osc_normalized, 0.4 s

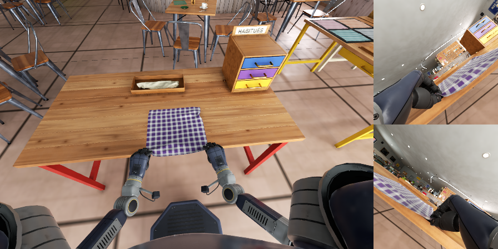R 405 -136 15, 74 16 -65, 63 13 76, 0, tips 14 43 126, 21 53 126, 4 50 127, -12 47 121, -27 49 109. L 404 150 16, 75 -15 -64, -63 14 -77, 0, tips 15 -41 125, 22 -52 126, 4 -50 125, -12 -47 121, -28 -49 109. Base. Head -6 54. Camera 104 -7 661, 58 -6 -81, -10 -100 0

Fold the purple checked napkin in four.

[-0.007, -0.002, 0.026, 0.000, 0.000, 0.000, 1.00, 0.003, 0.030, -0.012, 0.001, -0.017, -0.008, 0.000, 0.000, 0.000, 0.000, -0.007, 0.000, 0.000, 0.000, 0.000, -0.005, 0.000, 0.025, 0.000, 0.000, 0.000, 0.99, 0.001, -0.028, -0.016, -0.002, 0.011, -0.006, 0.000, 0.000, 0.000, 0.000, 0.007, 0.000, 0.000, 0.000, 0.000, 0.000, 0.000, 0.000, 0.000, 0.000]
